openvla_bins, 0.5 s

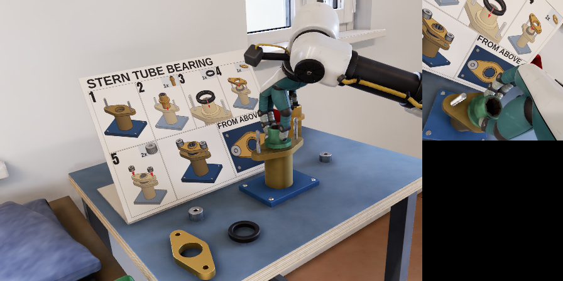R 133 -21 757, 9 93 35, -34 -30 89, 29, tips 15 24 124, 25 68 126, 7 69 125, -10 42 56, -22 41 52. Base. Camera 383, -9 -93 -34

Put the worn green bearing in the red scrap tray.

128 123 126 128 128 128 39 128 128 128 128 128 128 128 128 128 128 128 128 128 129 127 128 128 128
